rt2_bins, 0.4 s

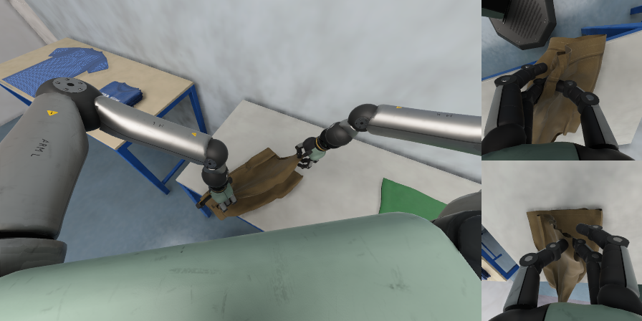R 481 -330 959, 29 16 -94, -82 -47 -33, 0, tips 0 2 140, 23 31 146, 0 14 151, -23 31 147. L 349 33 921, 3 1 -100, 85 53 3, 0, tips 0 -7 138, 23 -31 147, 0 -20 150, -23 -31 147. Base. Head -8 58. Camera 123 -12 1565, 52 -7 -85, -14 -99 0

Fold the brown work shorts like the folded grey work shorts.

0 153 143 160 124 136 128 255 128 128 128 128 128 128 128 128 128 128 128 128 146 138 147 131 124 128 255 128 128 128 128 128 128 128 128 128 128 128 128 128 128 128 128 128
